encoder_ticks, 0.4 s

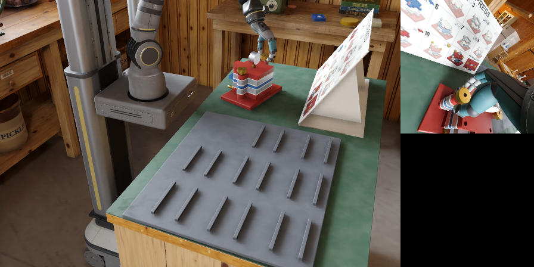R joints -48 7 -11 106 -40 63 93, 438 173 128, 0 0 -100, 79 -61 0, 43, tips 13 12 104, 17 68 105, 4 67 105. Torso joints 490. Base. Camera 728 -1112 657, -32 77 -55, 92 38 -1
1499,2130,1928,3255,1598,2761,3104,43,13,12,104,17,68,105,4,67,105,490,0,0,2048

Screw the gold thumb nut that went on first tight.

1550,2000,1883,3398,1735,2436,2528,44,13,12,104,18,68,105,4,67,105,490,0,0,2048
